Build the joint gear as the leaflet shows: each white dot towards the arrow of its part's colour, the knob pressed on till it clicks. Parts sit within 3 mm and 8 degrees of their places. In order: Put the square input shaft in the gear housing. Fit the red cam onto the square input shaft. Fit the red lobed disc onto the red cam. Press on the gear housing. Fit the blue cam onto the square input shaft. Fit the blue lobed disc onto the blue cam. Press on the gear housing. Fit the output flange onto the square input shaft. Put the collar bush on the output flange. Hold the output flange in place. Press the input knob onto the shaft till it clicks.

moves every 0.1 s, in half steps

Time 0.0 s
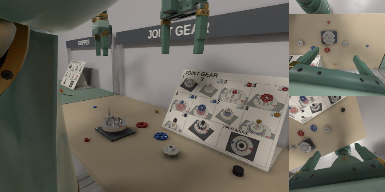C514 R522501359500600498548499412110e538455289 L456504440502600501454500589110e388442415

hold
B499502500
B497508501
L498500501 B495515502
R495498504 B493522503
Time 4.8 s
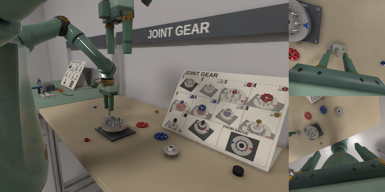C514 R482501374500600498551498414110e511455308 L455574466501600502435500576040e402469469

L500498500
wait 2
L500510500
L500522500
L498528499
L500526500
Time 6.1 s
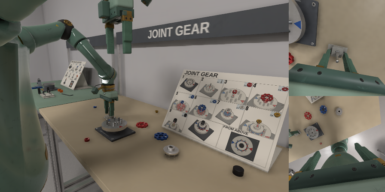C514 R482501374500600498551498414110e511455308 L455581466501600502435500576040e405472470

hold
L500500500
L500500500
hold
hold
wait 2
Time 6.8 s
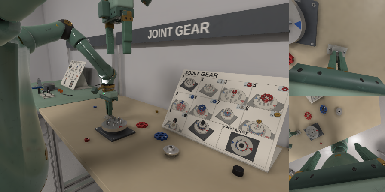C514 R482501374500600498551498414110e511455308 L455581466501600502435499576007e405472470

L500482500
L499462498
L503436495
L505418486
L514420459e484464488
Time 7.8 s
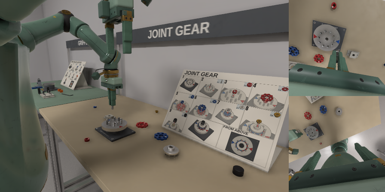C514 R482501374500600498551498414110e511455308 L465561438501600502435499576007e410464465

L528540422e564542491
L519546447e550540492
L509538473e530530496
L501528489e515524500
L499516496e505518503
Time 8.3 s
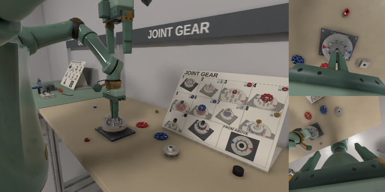C514 R482501374500600498551498414110e511454308 L469570428501600501435500576007e422472463

hold
hold
hold
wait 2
L498502501
L498506499
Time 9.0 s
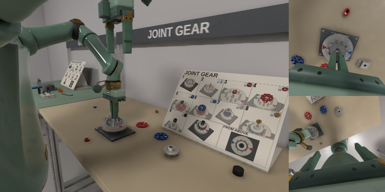C514 R482501374500600498551498414110e511455308 L469571428501600501435500576007e422473463

L498508499
L498508501
L498508501
L500508500
L500510500
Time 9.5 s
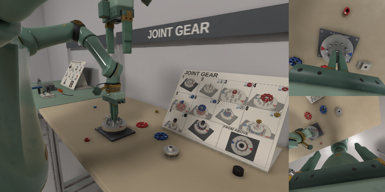C514 R482501374500600498551498414110e511455308 L468573428501600501435500576007e423475463

L500508500e501514504
L499508498
L500506500
hold
hold
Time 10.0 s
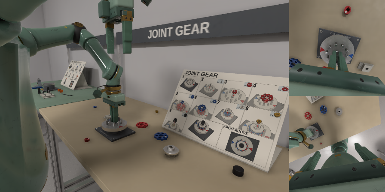C514 R482501374500600498551498414110e511455308 L468575428501600501435500576007e423477464

hold
L500500500502500499515
L500500500502500499509
hold
hold
L498494499
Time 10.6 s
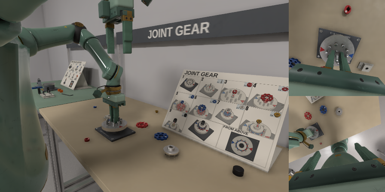C514 R482501374500600498551498414110e511455308 L469575428501600502435500576016e423477464

L498478499
L499460498
L500440500
L498430501e471462502
L498442501
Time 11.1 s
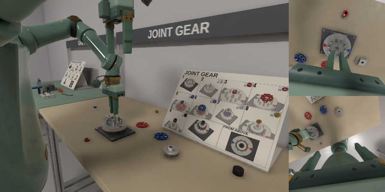C514 R482501374500600498551499414110e511455308 L468563428502600502435500576016e419469463

L498462501
L500482500
hold
hold
hold
hold
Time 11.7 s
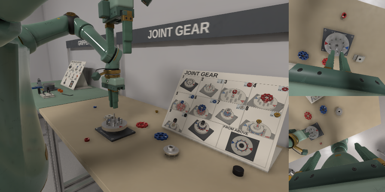C514 R482501374500600498551498414110e511455308 L468558428501600502435500576016e417467463

L501498502499498498500
L503494510501494496500
L507490519500490494500e486488502
L509484526501486489500e479478500
L513480532500482485500e471478502
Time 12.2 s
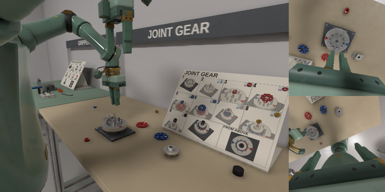C514 R482501374500600498551499414110e511454308 L470556433508600502429504570016e414464463

L515476537499478482500e465476501
L517470547500474479500e459472501
L519462553499472475500e452470501
L518454557498470471500e444472501
L517448562495468468500e437472499
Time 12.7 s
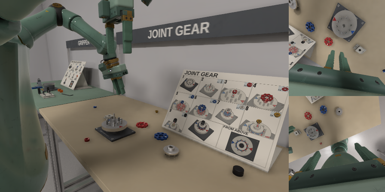C514 R482501374500600498551499414110e511454308 L475546446529596505416523549016e402457464

L518442564492466465500e432474496
L516434566491466461500e426478496
L512426565490466457500e422482495
L507418564485468452500e417488492
L502414562482470449500e414496490
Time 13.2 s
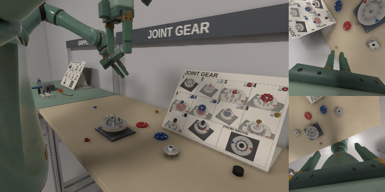C514 R482501374500600498551499414110e511455308 L479527464562578509422560518016e382452463

L499410556479472446500e412506491
L495404549476476444500e415514492
L491398542478482442500e417524492
L489388534489496439500e421536493
L487380522509510435500e429546497
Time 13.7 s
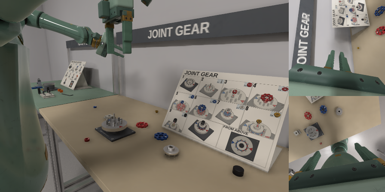C514 R482501374500600498551499414110e511455308 L478499475593536508465593497016e359458461

L485378504529520438500e439548498
L479390483541528445500e452550501
L473408464545532452500e462560506
L472424450546536456500e472564510
L468442438547538460500e482560511
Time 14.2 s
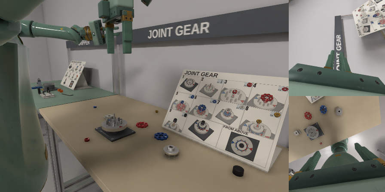C514 R482501374500600498551499414110e511455308 L472473467598490484515593535016e346471461

L465460427551540465500e489558511
L463476419550540470500e495554512
L464496416549542476500e506550515
L465514418552542479500e513550517
L469530424553540483500e517548518
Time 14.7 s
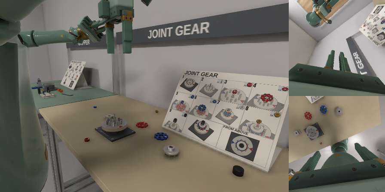C514 R482501374500600498551499414110e511454308 L462471445580485442553562558016e346486465

L472540429553540489500e522540519
L475550439553538496500e531532521
L478558450551534498500
L483562461552530500500
L486562473551526503500e536522519
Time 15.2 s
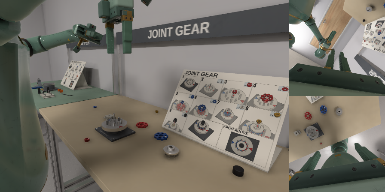C514 R482501374500600498551498414110e511454308 L457485431558516420574531560016e353494469

L491558484549522505500e536512517
Re498498501 L493554491548520508500e535502513
L496550499546516508500e535498513
L500544506541512507500e534498511
L501538512538510508500e530494510
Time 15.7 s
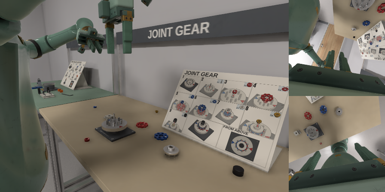C514 R482501374500600498551498414110e510454307 L456500430543551426582512556016e362495473

L502532516535506507500
L502524516533504506500
L502520516529502507500
L504514513522502506500
L504510513518502503500
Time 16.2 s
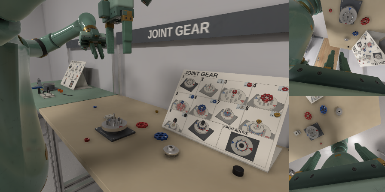C514 R482501374500600498551498414110e510454307 L457506435538571440583502555016e368494474

L503508510515500502500
L502504506511500501500
L499502504507500502500
hold
hold
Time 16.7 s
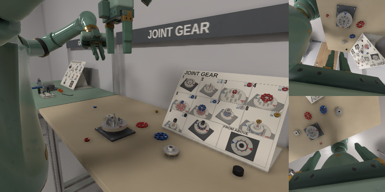C514 R482501374500600498551498414110e510454307 L457507436537576446583499555016e370493475

L501502496500500500520
L502514493502502501500
L507530488507506504500
L514558477515510508500e533502506
L520584467522514513500e552506506
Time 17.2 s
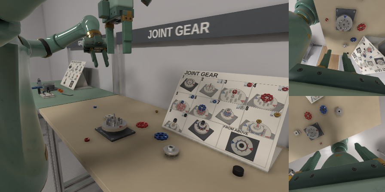C514 R482501374500600498551498414110e510454307 L459517433530581450586499550036e374494475

L527598461527518515500e572512507
L530602459530520517500e588514503
L530602459531520514500e591514498
L524602458532520512500
L504602455532520510500
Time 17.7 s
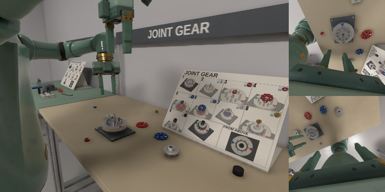C514 R482501374500600498551498414110e510454308 L466545421510595471594500533036e396498475

L483598453531520508500
L458590452529518507500
L440580448524514506500
L430576451520512505500
L433570458518510503500
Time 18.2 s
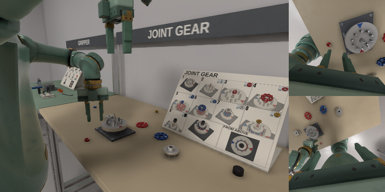C514 R482501374500600498551498414110e510454308 L452569409502600493598500519036e409506472

L446562469513506503500
L466554480507504502500
L483540490e507518494
L493526498
L498512501
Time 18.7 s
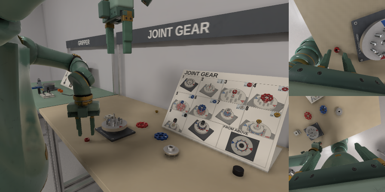C514 R482501374500600498551498414110e510454307 L446580405500600498599500516036e412512469

hold
hold
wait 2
L499508502
L499518502
L499522502
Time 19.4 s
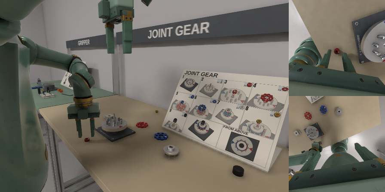C514 R482501374500600498551498414110e510454307 L446582405500600498599500516036e412514469

L499520502
L498516501
L500510500
L500504500
hold
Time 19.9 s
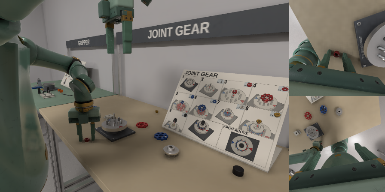C514 R482501374500600498551498414110e510454307 L446586406500600498599500516036e411516469

L500498500502500499464
hold
L499500498500500500500
hold
hold
hold
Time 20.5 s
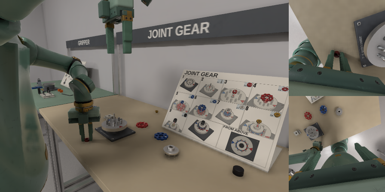C514 R482501374500600498551498414110e510454307 L446586406500600498599500516018e411516469

L500484500500502500500
L501464504500508500500
L509442510500524500500
L519428516500542500500
L529428521500554500500
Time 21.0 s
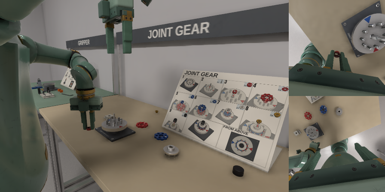C514 R482501374500600498551498414110e510454307 L449573408501600498600499493018e412507471

L535438528500560500500
L540452532500560500500
L546462537500560500500
L553470543502560499500e504456499
L556480547502556499500
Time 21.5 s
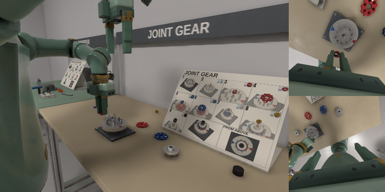C514 R482501374500600498551498414110e510454307 L461562418499600498581500441018e412494472

L553492543502546499500
L546502537500534500500
L530510527499520498500
L516514514501508498500
L505508505502502499500
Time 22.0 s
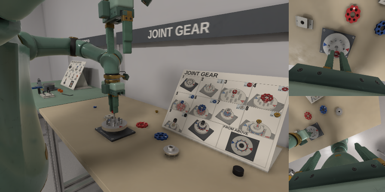C514 R482501374500600498551498414110e510454307 L469564425499600499566500425018e414492471

L500502500
hold
hold
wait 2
L499502498
L499506498
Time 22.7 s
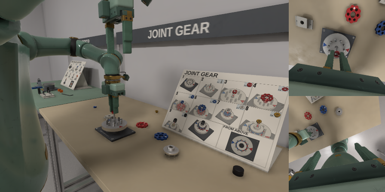C514 R482501374500600498551498414110e510454307 L469564425499600499566500425018e414492471

L498508501
L498510501
L500510500
L500510500
L499510498
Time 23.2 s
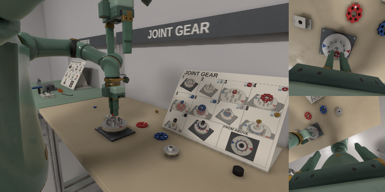C514 R482501374500600498551498414110e510454307 L469567425499600499566500425018e414494471

L499510498
L500510500
L500510500
L500512500
L500512500
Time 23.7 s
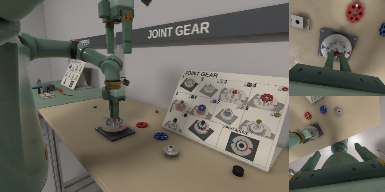C514 R482501374500600498551498414110e510454307 L469570425499600499566500425018e415496470

L499510498
L499510498
L498510501
L498510501
L498510499
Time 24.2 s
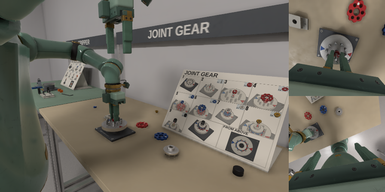C514 R482501374500600498551498414110e510454307 L469573425499600499566500425018e415497470

L499510498
L500510500
L500510500
L500510500
L499508498
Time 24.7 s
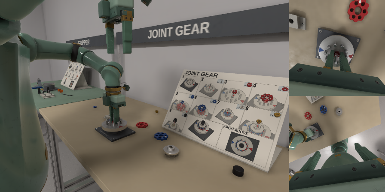C514 R482501374500600498551498414110e510454307 L470576425499600499566500425018e415499470

hold
hold
L500500500
hold
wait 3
L499500498500500500514
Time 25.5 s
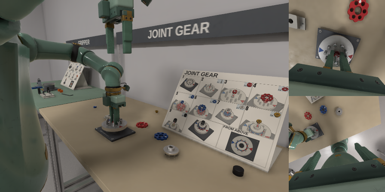C514 R482501374500600498551498414110e510454307 L470576425499600499566500425018e415499470

L499500498500500500506
hold
hold
L498490501
L496472501
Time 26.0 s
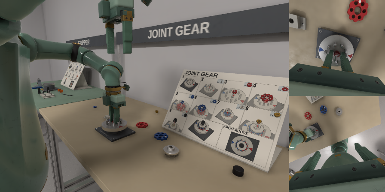C514 R482501374500600498551498414110e510454307 L469575425499600499566500425024e415499470

L499446502500504500500
L503416503500510500500
L514410506500514500540
L534432518500516500540
L556474530500520500540
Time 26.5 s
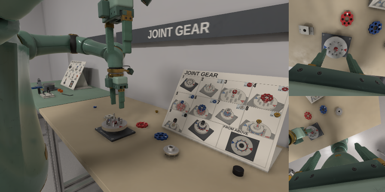C514 R482501374500600498551498414110e510454307 L474557428499600499557500418076e414489470

L578516541500526500500
L587550544500528500500
L583574544500528500500
L571580539500524500500
L554572531501518498500
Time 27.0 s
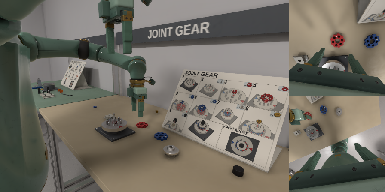C514 R482501374500600498551498414110e510454307 L495572439497600498536499407076e428495463

L535558521501512498500
L520542511
L509526504501502498500
L502512501
hold
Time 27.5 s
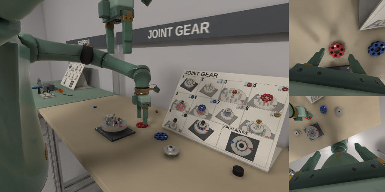C514 R482501374500600498551498414110e510454307 L499580441498600499532500405076e432501460

hold
hold
hold
L500508500
L500516500
L499520498
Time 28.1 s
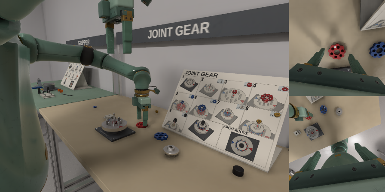C514 R482501374500600498551498414110e510454307 L499583441498600499532500405076e433503460

L499518498
L500514500
L500508500
L498504501
hold
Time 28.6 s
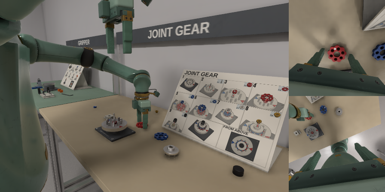C514 R482501374500600498551498414110e510454307 L499586441498600499532500405076e433505459

hold
L499498498500500500460
L499498498500500500460
L499498498500500500460
L500498500500500500490
L500498500500500500490
L500498500500500500490
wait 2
